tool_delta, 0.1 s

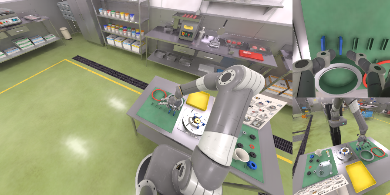R 247 835 501, -7 100 4, -87 -9 49, 24, tips 0 -25 176, 30 124 157, 0 22 178, -30 125 157. Base. Camera 911, 0 80 60, 100 0 0

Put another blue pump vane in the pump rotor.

R501500502500500500501t500501501i500499501m500500500r500501500 B500500500
